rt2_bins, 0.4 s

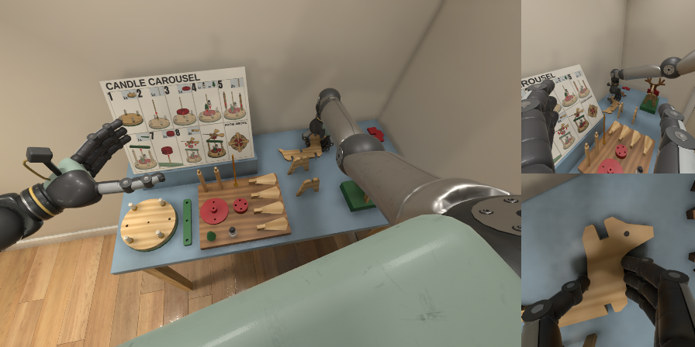R 640 -488 17, -1 -1 -100, -46 -89 1, 42, tips 0 -32 144, 23 24 146, 0 27 146, -23 29 146. L 478 96 413, 36 -93 -7, -93 -36 -5, 126, tips 0 76 145, 23 -74 147, 0 -74 147, -23 -74 147. Base. Camera 121 -26 778, 51 -20 -83, -37 -93 0

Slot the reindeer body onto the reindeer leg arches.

0 129 135 167 112 105 129 200 128 128 128 128 128 128 128 128 128 128 128 128 127 128 128 128 128 128 0 128 128 128 128 128 128 128 128 128 128 128 128 128 128 128
